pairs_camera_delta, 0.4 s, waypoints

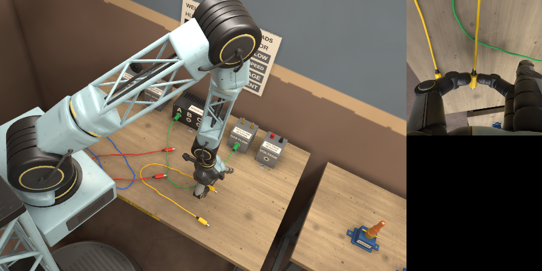R 22 194 1348, 4 60 80, 57 -67 48, 9, tips 0 -18 156, 30 104 173, 0 14 159, -30 108 170. Base. Camera 1227, 13 -62 -77

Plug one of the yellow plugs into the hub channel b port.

position x=-32 y=-84 z=+31 rotation rx=+11.2 ry=-15.5 rz=-22.8 grip=-9 thumb thumb_x=+0 thumb_y=+16 thumb_z=-9 index index_x=+0 index_y=+4 index_z=-3 middle middle_x=+0 middle_y=-27 middle_z=-18 ring ring_x=+0 ring_y=-1 ring_z=+1 | base forward=+0 left=+0 turn_left=+0.0
